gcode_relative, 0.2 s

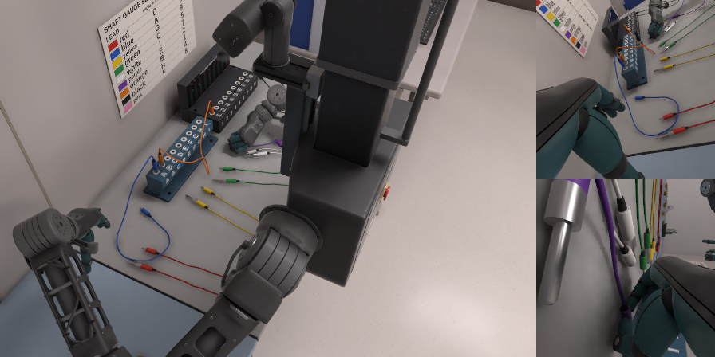R 442 -316 3, 75 25 -62, -32 95 0, 2, tips 17 33 106, 18 58 108, 6 43 74, -10 41 66. L 445 287 226, 0 0 -100, -34 94 0, 96, tips 15 12 123, 21 -106 124, 4 -106 125, -13 -107 122. Base. Camera -126 666 1148, 26 -60 -76, -90 -43 3

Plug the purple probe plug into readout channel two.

T1 G91 G1 X-0.2 Y0.3 Z1.0 A0.0 B0.0 C0.0 S0.0
T1 M100 (thumb) 1.5 9.6 -5.8
T1 M100 (index) 2.1 -8.5 -5.8
T1 M100 (middle) 0.0 0.0 -1.6
T1 M100 (ring) 0.0 -0.1 -2.3
